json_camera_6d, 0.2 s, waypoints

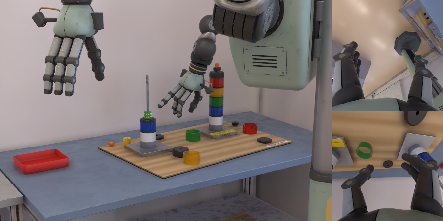R 63 -4 1958, -29 88 36, -69 7 -72, 65, tips 0 -42 145, 23 40 147, 0 41 147, -23 103 129. L -169 -61 1087, 1 97 24, 40 -22 89, 126, tips 0 76 145, 23 -74 147, 0 -74 147, -23 -74 147. Base. Camera 608, 0 -97 -24
{"right": {"position": [0.063, -0.004, 1.958], "rotation": [0.665, 0.460, -0.589, -0.688, 0.071, -0.722], "gripper": 0.065, "thumb": [0.000, -0.042, 0.145], "index": [0.023, 0.040, 0.147], "middle": [0.000, 0.041, 0.147], "ring": [-0.023, 0.103, 0.129]}, "left": {"position": [-0.169, -0.061, 1.087], "rotation": [-0.916, -0.092, 0.390, 0.401, -0.223, 0.889], "gripper": 0.126, "thumb": [0.000, 0.076, 0.145], "index": [0.023, -0.074, 0.147], "middle": [0.000, -0.074, 0.147], "ring": [-0.023, -0.074, 0.147]}, "base": [0.000, 0.000, 0.000]}

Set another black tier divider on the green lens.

{"right": {"position": [0.051, 0.007, 2.001], "rotation": [0.603, 0.372, -0.706, -0.774, 0.056, -0.631], "gripper": 0.067, "thumb": [0.000, -0.043, 0.145], "index": [0.023, 0.040, 0.147], "middle": [0.000, 0.042, 0.147], "ring": [-0.023, 0.103, 0.129]}, "left": {"position": [-0.169, -0.060, 1.087], "rotation": [-0.916, -0.093, 0.390, 0.401, -0.223, 0.889], "gripper": 0.126, "thumb": [0.000, 0.076, 0.145], "index": [0.023, -0.074, 0.147], "middle": [0.000, -0.074, 0.147], "ring": [-0.023, -0.074, 0.147]}, "base": [0.000, 0.000, 0.001]}
